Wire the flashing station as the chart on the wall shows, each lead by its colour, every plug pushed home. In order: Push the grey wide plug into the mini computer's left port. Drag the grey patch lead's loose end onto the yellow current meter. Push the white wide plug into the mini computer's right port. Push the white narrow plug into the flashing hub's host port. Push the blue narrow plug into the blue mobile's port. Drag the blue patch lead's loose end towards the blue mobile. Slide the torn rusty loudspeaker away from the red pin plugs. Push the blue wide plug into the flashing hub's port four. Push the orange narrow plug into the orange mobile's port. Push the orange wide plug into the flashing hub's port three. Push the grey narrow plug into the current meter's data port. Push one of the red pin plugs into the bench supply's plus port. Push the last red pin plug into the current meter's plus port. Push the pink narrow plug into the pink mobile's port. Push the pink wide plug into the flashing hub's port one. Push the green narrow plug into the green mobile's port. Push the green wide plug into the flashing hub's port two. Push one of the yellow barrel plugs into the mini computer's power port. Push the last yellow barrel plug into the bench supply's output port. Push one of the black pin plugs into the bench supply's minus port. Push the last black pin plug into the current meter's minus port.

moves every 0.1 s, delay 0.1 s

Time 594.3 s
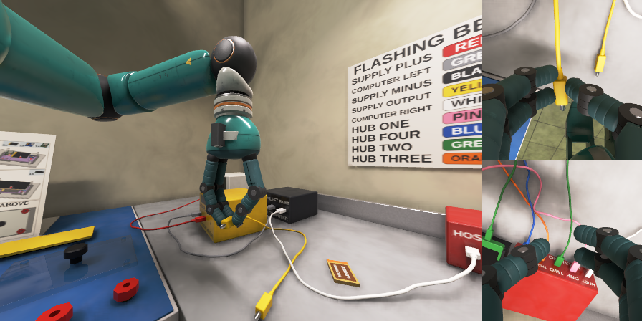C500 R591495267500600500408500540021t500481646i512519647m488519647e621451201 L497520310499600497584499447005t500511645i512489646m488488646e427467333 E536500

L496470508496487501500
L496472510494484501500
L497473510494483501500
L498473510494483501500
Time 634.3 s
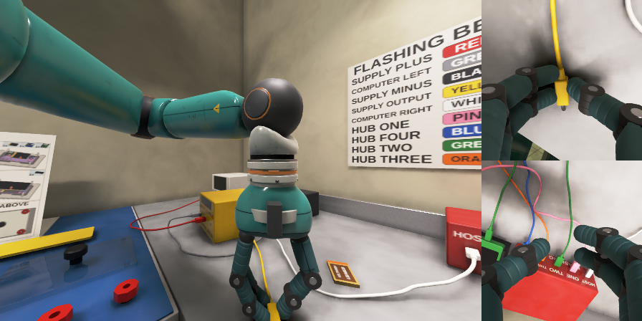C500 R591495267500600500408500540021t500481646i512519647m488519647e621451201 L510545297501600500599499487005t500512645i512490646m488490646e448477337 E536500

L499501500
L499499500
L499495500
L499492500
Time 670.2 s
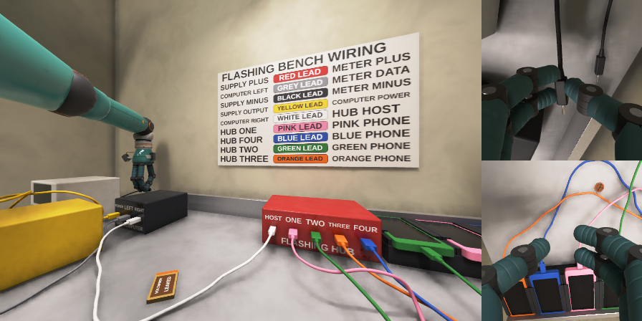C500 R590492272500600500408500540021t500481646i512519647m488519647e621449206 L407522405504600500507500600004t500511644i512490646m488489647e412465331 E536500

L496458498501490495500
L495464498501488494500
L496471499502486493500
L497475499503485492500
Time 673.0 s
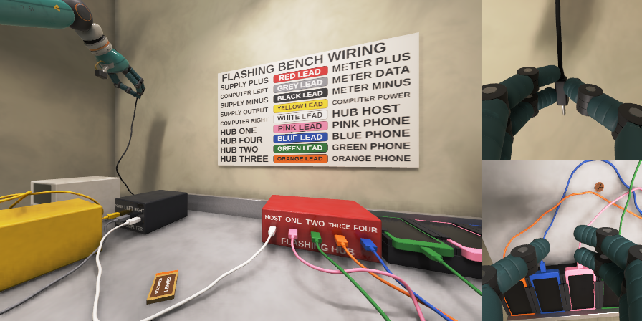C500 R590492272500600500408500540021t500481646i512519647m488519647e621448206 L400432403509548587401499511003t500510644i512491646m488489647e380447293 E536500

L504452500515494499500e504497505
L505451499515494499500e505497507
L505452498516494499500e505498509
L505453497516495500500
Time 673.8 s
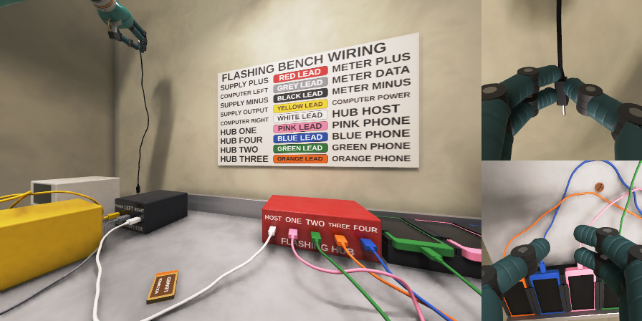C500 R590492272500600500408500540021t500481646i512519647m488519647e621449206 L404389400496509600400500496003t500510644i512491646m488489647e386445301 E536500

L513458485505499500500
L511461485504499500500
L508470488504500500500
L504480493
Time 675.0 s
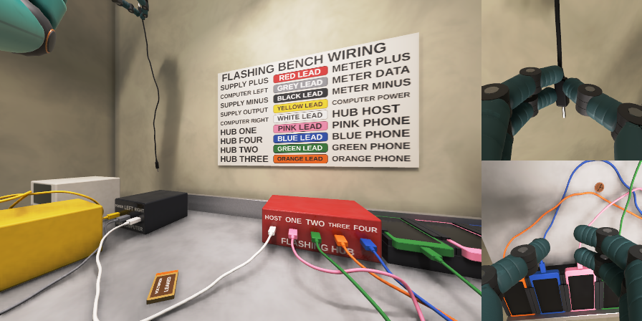C500 R590492272500600500408500540021t500481646i512519647m488519647e621449206 L410368392494500600400500494001t500510644i512493645m488489647e404441319 E536500

hold
hold
hold
hold
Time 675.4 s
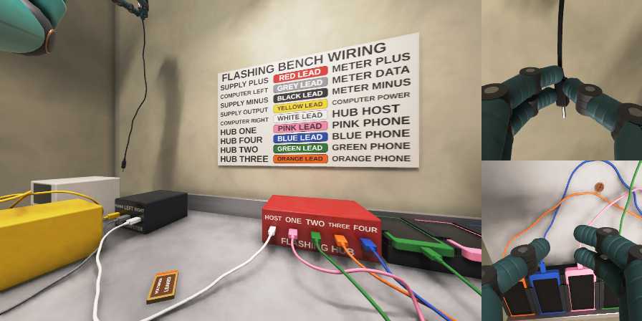C500 R590492272500600500408500540021t500481646i512519647m488519647e621449206 L410368392495500600400500495001t500510644i512493645m488489647e404441319 E536500

hold
hold
hold
hold
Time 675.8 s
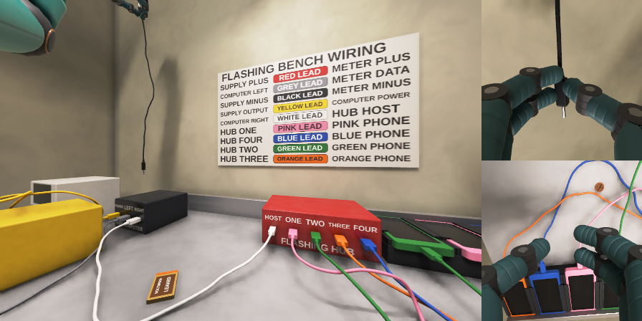C500 R590492272500600500408500540021t500481646i512519647m488519647e621449206 L410368392495500600400500495001t500510644i512493645m488489647e404441319 E536500

hold
hold
hold
hold
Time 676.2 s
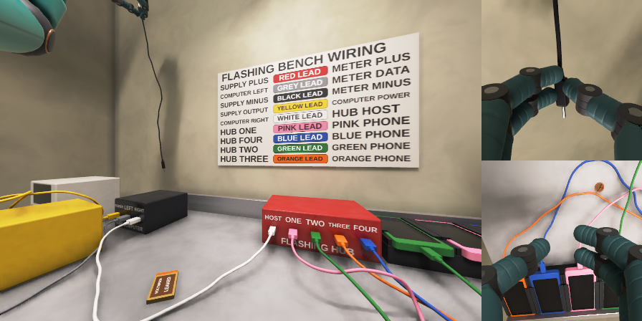C500 R590492272500600500408500540021t500481646i512519647m488519647e621449206 L410368392495500600400500495001t500510644i512493645m488489647e404441319 E536500

hold
hold
hold
hold
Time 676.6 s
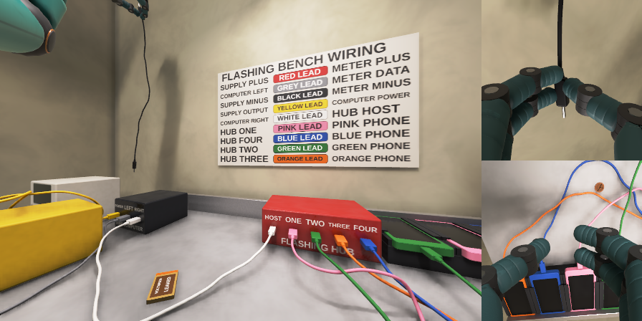C500 R590492272500600500408500540021t500481646i512519647m488519647e621449206 L410368392495500600400500495001t500510644i512493645m488489647e404441319 E536500

hold
hold
hold
hold
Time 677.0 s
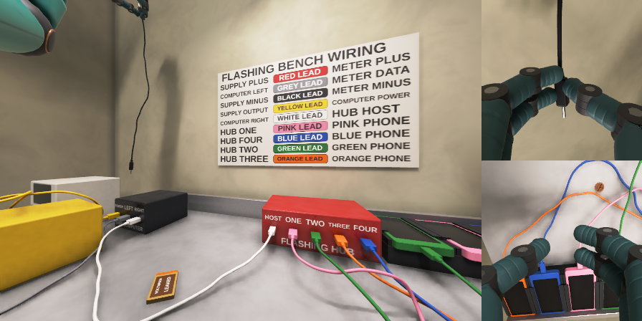C500 R590492272500600500408500540021t500481646i512519647m488519647e621449206 L410368392495500600400500495001t500510644i512493645m488489647e404441319 E536500

hold
hold
hold
hold
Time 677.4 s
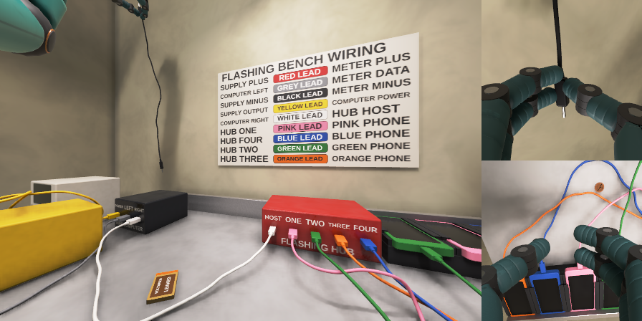C500 R590492272500600500408500540021t500481646i512519647m488519647e621449206 L410368392495500600400500495001t500510644i512493645m488489647e404441319 E536500

hold
hold
hold
hold
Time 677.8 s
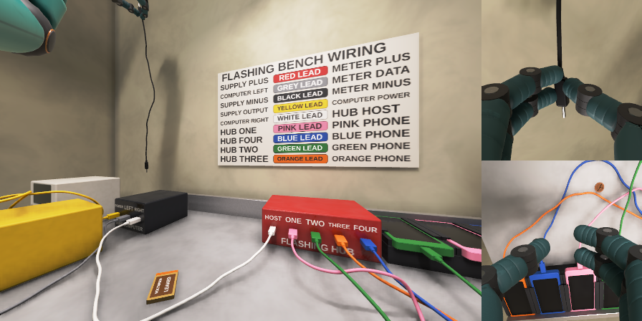C500 R590492272500600500408500540021t500481646i512519647m488519647e621449206 L410368392495500600400500495001t500510644i512493645m488489647e404441319 E536500

hold
hold
hold
hold
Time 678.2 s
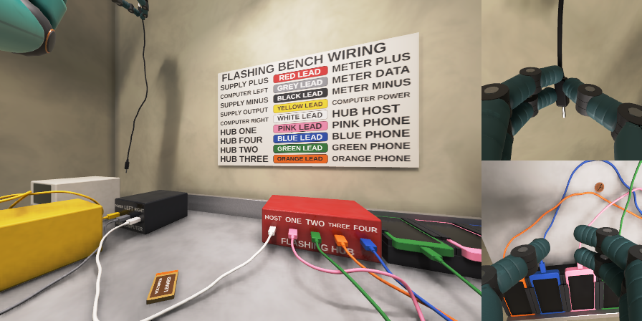C500 R590492272500600500408500540021t500481646i512519647m488519647e621449206 L410368392495500600400500495001t500510644i512493645m488489647e404441319 E536500

hold
hold
hold
hold
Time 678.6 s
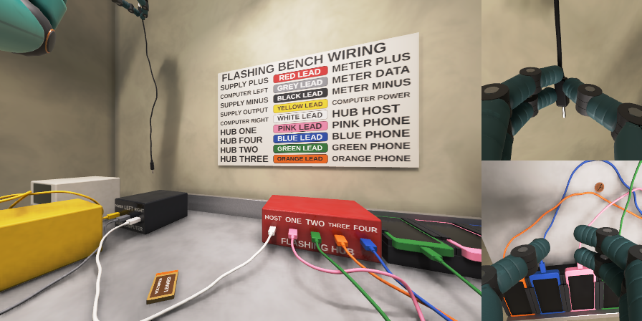C500 R590492272500600500408500540021t500481646i512519647m488519647e621449206 L410368392495500600400500495001t500510644i512493645m488489647e404441319 E536500

hold
hold
hold
hold
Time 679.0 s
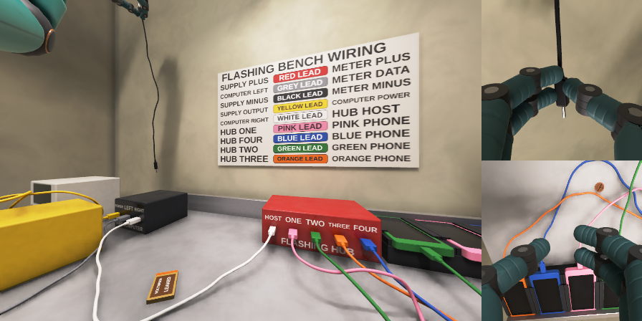C500 R590492272500600500408500540021t500481646i512519647m488519647e621449206 L410368392495500600400500495001t500510644i512493645m488489647e404441319 E536500

hold
hold
hold
hold
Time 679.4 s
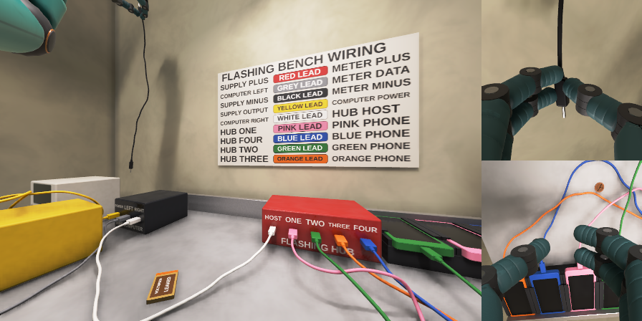C500 R590492272500600500408500540021t500481646i512519647m488519647e621449206 L410368392495500600400500495001t500510644i512493645m488489647e404441319 E536500

hold
hold
hold
hold
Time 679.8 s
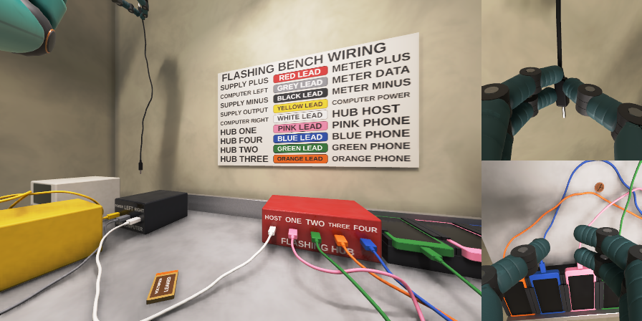C500 R590492272500600500408500540021t500481646i512519647m488519647e621449206 L410368392495500600400500495001t500510644i512493645m488489647e404441319 E536500

hold
hold
hold
hold
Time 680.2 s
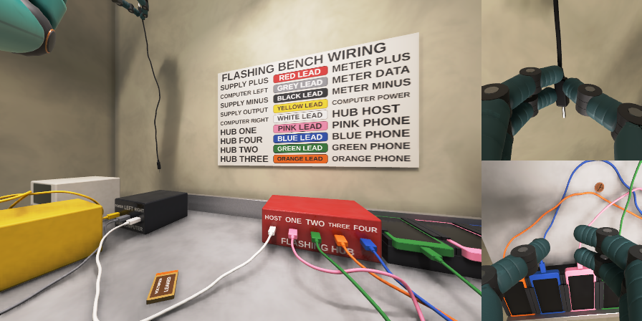C500 R590492272500600500408500540021t500481646i512519647m488519647e621449206 L410368392495500600400500495001t500510644i512493645m488489647e404441319 E536500

hold
hold
hold
hold
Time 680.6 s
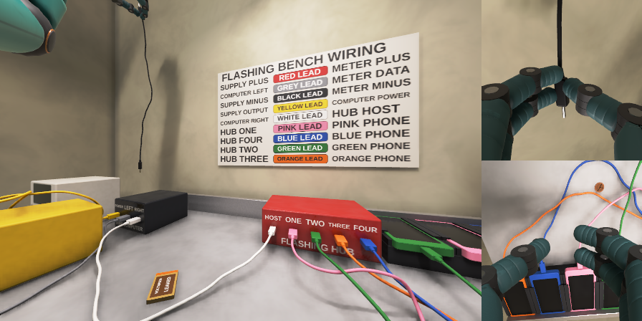C500 R590492272500600500408500540021t500481646i512519647m488519647e621449206 L410368392495500600400500495001t500510644i512493645m488489647e404441319 E536500

hold
hold
hold
hold
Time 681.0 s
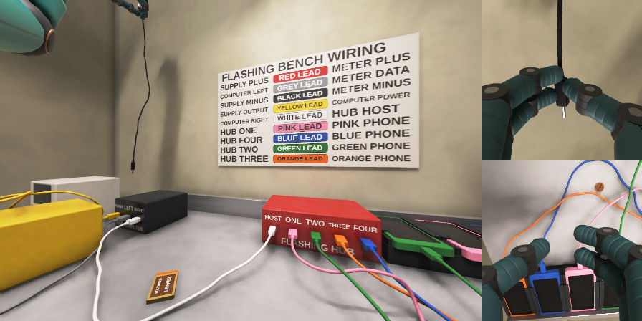C500 R590492272500600500408500540021t500481646i512519647m488519647e621449206 L410368392495500600400500495001t500510644i512493645m488489647e404441319 E536500

hold
hold
hold
hold
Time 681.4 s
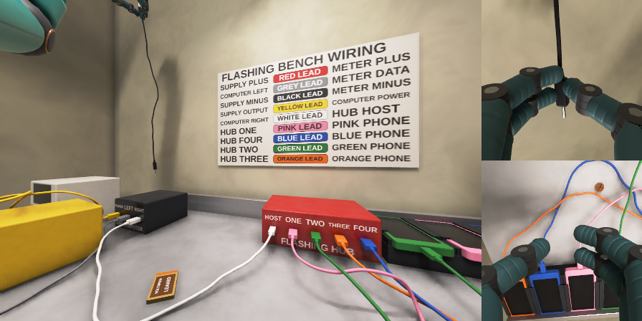C500 R590492272500600500408500540021t500481646i512519647m488519647e621449206 L410368392495500600400500495001t500510644i512493645m488489647e404441319 E536500

hold
hold
hold
hold
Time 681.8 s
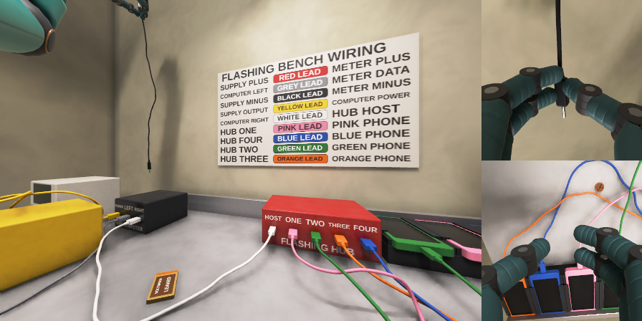C500 R590492272500600500408500540021t500481646i512519647m488519647e621449206 L410368392495500600400500495001t500510644i512493645m488489647e404441319 E536500

hold
hold
hold
hold
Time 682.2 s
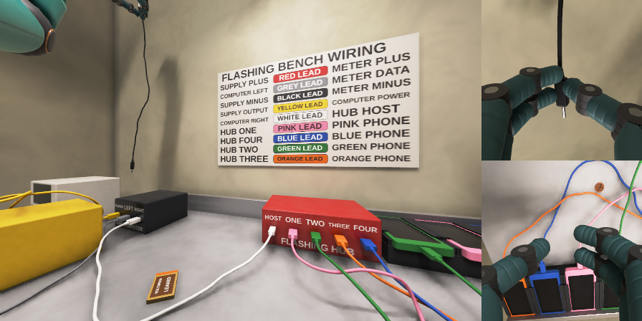C500 R590492272500600500408500540021t500481646i512519647m488519647e621449206 L410368392495500600400500495001t500510644i512493645m488489647e404441319 E536500

hold
hold
hold
hold
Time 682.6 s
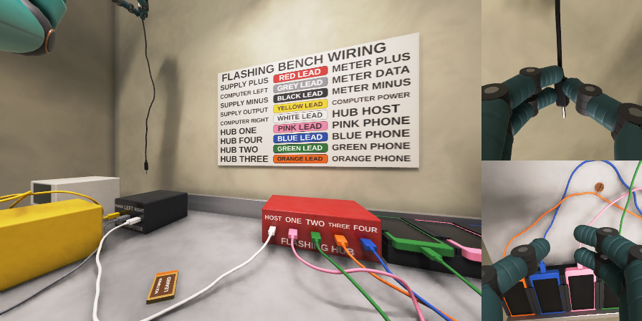C500 R590492272500600500408500540021t500481646i512519647m488519647e621449206 L410368392495500600400500495001t500510644i512493645m488489647e404441319 E536500

hold
hold
hold
hold
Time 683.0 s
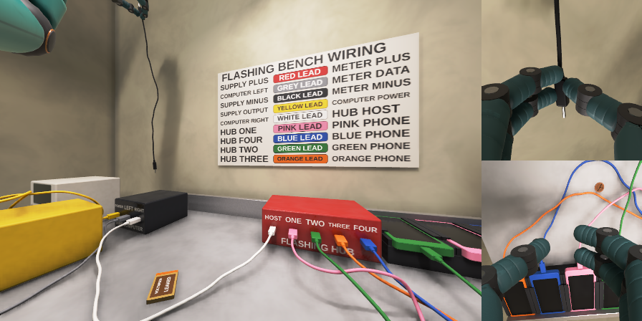C500 R590492272500600500408500540021t500481646i512519647m488519647e621449206 L410368392495500600400500495001t500510644i512493645m488489647e404441319 E536500

hold
hold
hold
hold
